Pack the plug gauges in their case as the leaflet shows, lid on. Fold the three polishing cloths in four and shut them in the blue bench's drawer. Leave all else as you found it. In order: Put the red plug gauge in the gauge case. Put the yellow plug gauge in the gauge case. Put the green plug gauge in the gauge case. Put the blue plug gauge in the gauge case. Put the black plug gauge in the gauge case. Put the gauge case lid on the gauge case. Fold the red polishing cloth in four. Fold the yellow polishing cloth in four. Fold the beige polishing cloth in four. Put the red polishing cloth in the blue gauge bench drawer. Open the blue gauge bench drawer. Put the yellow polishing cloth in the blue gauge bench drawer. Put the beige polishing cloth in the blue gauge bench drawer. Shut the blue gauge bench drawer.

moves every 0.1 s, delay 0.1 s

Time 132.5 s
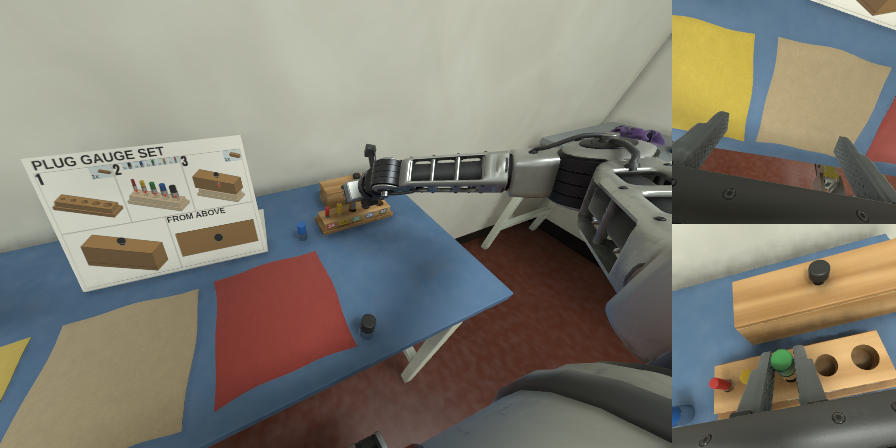C542 R517598390475571566594500535021e590538319 L378564285500600500594500533110e380503213 E480543

R500504500
R500504500
R500505499
R500505499
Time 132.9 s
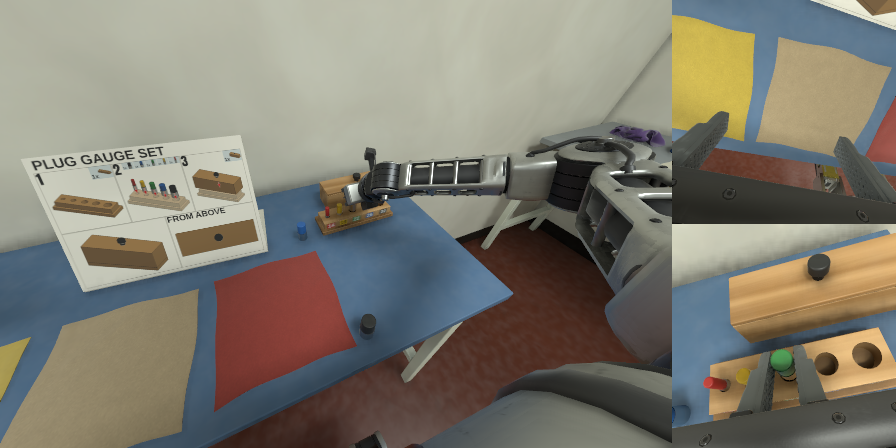C542 R517600390475571566594500535021e590539319 L378564285500600500594500533110e380503213 E480543

R500504500
R500504501
R500504500
R500504499
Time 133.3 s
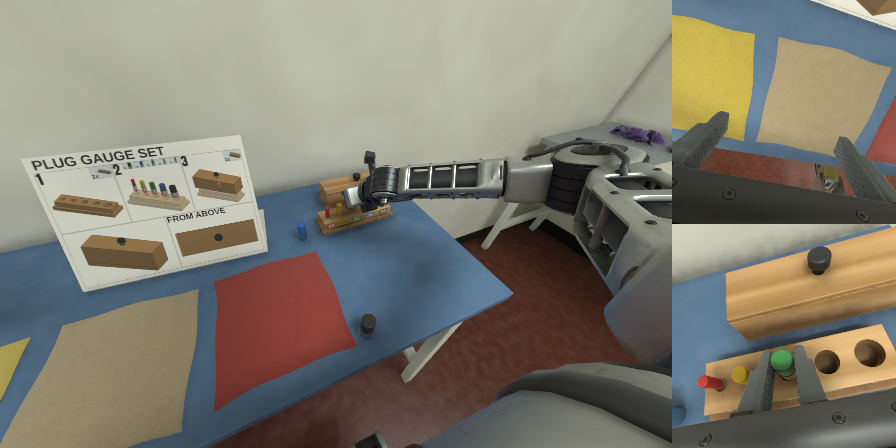C542 R517602390475571566594500535021e590540319 L378564285500600500594500533110e380503213 E480543

R500504500
R500504500
R500504500
R500504500
